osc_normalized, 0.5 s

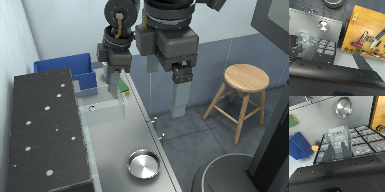R 648 -27 321, 21 0 -98, 0 100 0, 28. L 593 204 483, 0 0 -100, 0 100 0, 110. Camera 732 535 782, -22 -71 -67, -95 30 0

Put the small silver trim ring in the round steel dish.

[0.307, -0.055, -0.008, 0.012, 0.054, -0.001, 1.00, 0.000, -0.001, 0.000, 0.000, 0.000, 0.000, -1.00]
